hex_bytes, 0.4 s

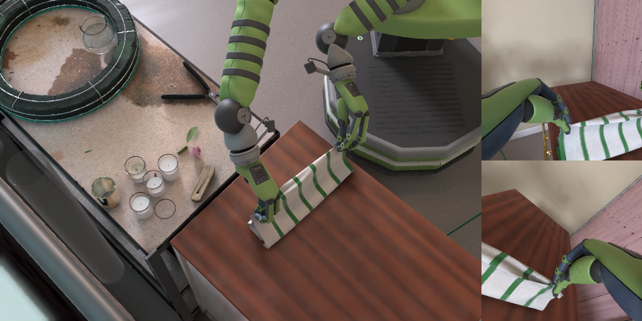R -8 1273 510, -8 97 -24, 55 -15 -82, 0, tips 15 29 146, 24 44 144, 6 42 144. L 187 1271 680, -17 80 -58, -65 35 67, 0, tips 15 -33 146, 24 -45 145, 6 -46 144. Camera 2131, -4 89 45, 100 4 0

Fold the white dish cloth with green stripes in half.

7D85F39348118037EEFFF80080080080080080080080080079FA5B8A180C7EE7EAFFF800800800800800800800800800
